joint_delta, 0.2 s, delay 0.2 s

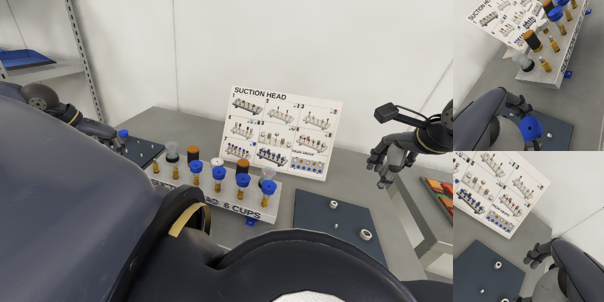R joints 124 89 -113 111 79 -65 26, 489 -442 207, 0 0 -100, 100 -2 0, 52, tips 15 13 124, 24 80 126, 6 80 126, -10 40 66, -21 39 60. L joints 78 88 -91 129 81 -44 1, 412 289 88, 0 0 -100, -76 65 0, 29, tips 15 -23 124, 24 -67 125, 6 -68 125, -10 -42 56, -22 -41 51. Torso joints 701. Base. Camera 20 -189 489, 81 21 -55, 30 -95 8

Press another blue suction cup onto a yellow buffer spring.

R498500498500498504500500t500500500i500500500m500500500l500500499 L566417508572346383836485t502480495i498510497m500509497r500500500l500499499 T502 B500500500
